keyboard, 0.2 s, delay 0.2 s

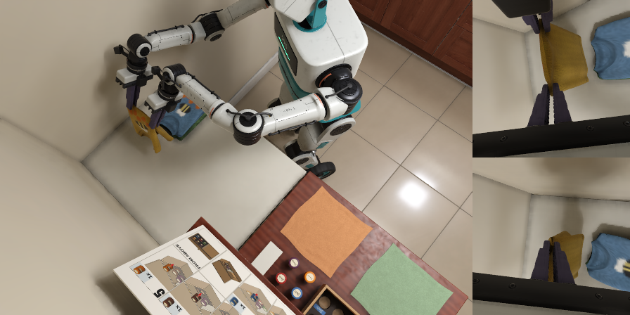R -525 1104 605, -41 83 -39, 55 56 62, 8. L -429 1105 520, -52 81 -27, 55 56 62, 8. Base. Camera 1348, -10 94 32, 99 11 0

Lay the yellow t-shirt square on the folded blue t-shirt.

R> f11 w2 L> a1 f11 w2
